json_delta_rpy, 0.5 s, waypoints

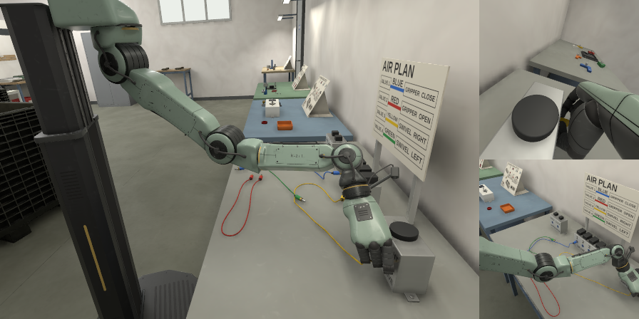R 631 -559 847, 27 -14 -95, -48 -88 0, 0, tips 18 46 128, 24 72 131, 8 54 75, -14 52 67. Base. Camera 200 -975 1343, 21 90 -38, 97 -25 -5

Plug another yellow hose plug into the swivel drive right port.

{"arm": {"position": {"x": -3.9, "y": 1.0, "z": 0.0}, "rotation": {"roll": -0.1, "pitch": -0.1, "yaw": 0.7}, "thumb": {"thumb_x": 8.1, "thumb_y": 23.9, "thumb_z": -15.2}, "index": {"index_x": 5.2, "index_y": -25.1, "index_z": -17.8}, "middle": {"middle_x": 0.0, "middle_y": -0.1, "middle_z": -0.8}, "ring": {"ring_x": 0.0, "ring_y": 0.9, "ring_z": -0.8}}, "base": {"forward": 0.1, "left": 0.0, "turn_left": 0.0}}
